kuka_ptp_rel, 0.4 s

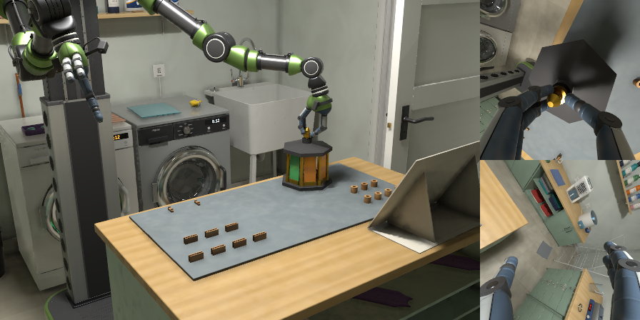R joints 2 51 74 15 -107 23, 846 -223 1348, 80 -4 -59, 53 -41 74, 126, tips 0 -75 146, 12 74 147, -12 74 147. L joints 42 48 38 7 -66 161, 559 646 1059, -30 -13 -95, 86 38 -33, 16, tips 0 16 145, 12 -18 147, -12 -17 146. Torso joints 841. Base. Camera 1947 -536 1573, -80 51 -32, 54 84 -2

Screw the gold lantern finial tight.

R: PTP_REL {A1 0.03, A2 -0.04, A3 0.09, A4 0.03, A5 -0.05, A6 -0.01}
L: PTP_REL {A1 -0.43, A2 -1.31, A3 2.51, A4 7.37, A5 -5.62, A6 -24.19}
L: GRIP(0.8)
